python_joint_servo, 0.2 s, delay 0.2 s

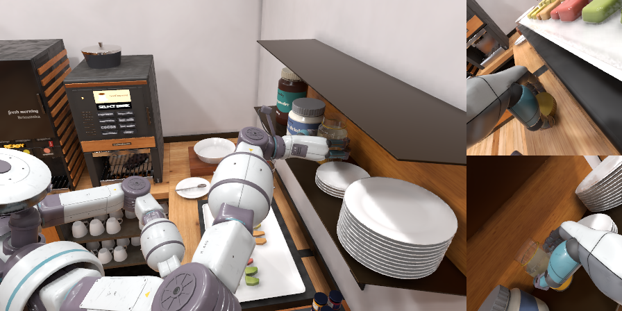R joints 11 118 26 105 42 -72 164, 725 -613 684, 98 -13 -17, -13 -99 0, 75, tips 21 10 153, 30 106 155, 6 106 155. L joints 100 -14 -103 103 65 -115 156, 419 -280 21, 0 0 -100, -77 -64 0, 62, tips 22 -19 153, 30 -100 155, 6 -102 155. Torso joints 509. Camera -111 -856 1110, 70 50 -51, 58 -81 1
right.servo_j([0.183, 2.056, 0.452, 1.830, 0.731, -1.252, 2.857])
right.gripper.move(0.075)
right.move_thumb(0.021, 0.010, 0.153)
right.move_index(0.030, 0.106, 0.155)
right.move_middle(0.006, 0.106, 0.155)
left.servo_j([1.739, -0.245, -1.805, 1.795, 1.126, -2.013, 2.728])
left.gripper.move(0.062)
left.move_thumb(0.022, -0.019, 0.153)
left.move_index(0.030, -0.100, 0.155)
left.move_middle(0.006, -0.102, 0.155)
torso.move(0.509)

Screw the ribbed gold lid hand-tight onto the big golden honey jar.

right.servo_j([0.185, 2.060, 0.454, 1.828, 0.737, -1.253, 2.852])
right.gripper.move(0.060)
right.move_thumb(0.023, 0.045, 0.148)
right.move_index(0.030, 0.083, 0.153)
right.move_middle(0.006, 0.093, 0.153)
left.servo_j([1.757, -0.246, -1.799, 1.803, 1.147, -2.012, 2.734])
left.gripper.move(0.047)
left.move_thumb(0.024, -0.052, 0.146)
left.move_index(0.030, -0.078, 0.152)
left.move_middle(0.006, -0.090, 0.153)
